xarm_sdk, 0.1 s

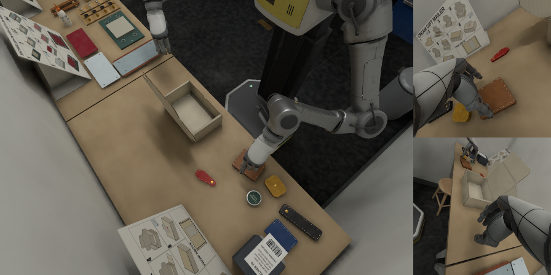R 472 -269 943, 0 0 -100, 53 85 0, 31, tips 15 27 134, 25 74 136, 7 74 135, -11 74 131. L 525 328 863, 2 0 -100, -97 -22 -2, 58, tips 10 0 135, 19 -102 137, 6 -45 83, -11 -41 76. Base. Camera 775 445 1654, -21 -34 -91, -78 62 -5
right.set_servo_cartesian([472.2, -269.3, 943.4, 180.0, 0.0, 148.2])
right.set_gripper_position(251)
right.move_thumb(14.7, 27.1, 134.5)
right.move_index(25.1, 74.2, 135.5)
right.move_middle(6.7, 73.8, 135.0)
right.move_ring(-11.3, 73.9, 130.9)
left.set_servo_cartesian([525.1, 328.4, 863.0, -179.1, -0.1, -77.2])
left.set_gripper_position(472)
left.move_thumb(10.1, 0.3, 135.5)
left.move_index(18.6, -102.1, 137.3)
left.move_middle(6.3, -44.8, 83.2)
left.move_ring(-10.5, -40.5, 75.9)
base.move(0.0, 0.0, 0.0)

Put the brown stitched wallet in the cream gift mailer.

right.set_servo_cartesian([472.1, -269.4, 943.2, 180.0, 0.0, 148.2])
right.set_gripper_position(253)
right.move_thumb(14.3, 27.3, 134.4)
right.move_index(25.1, 74.1, 135.5)
left.set_servo_cartesian([525.2, 328.4, 863.0, -179.1, -0.1, -77.2])
left.set_gripper_position(593)
left.move_thumb(8.9, 10.5, 133.0)
left.move_index(16.5, -111.8, 134.3)
left.move_middle(6.3, -46.8, 80.3)
left.move_ring(-10.5, -43.5, 70.9)
base.move(0.0, 0.1, 0.0)
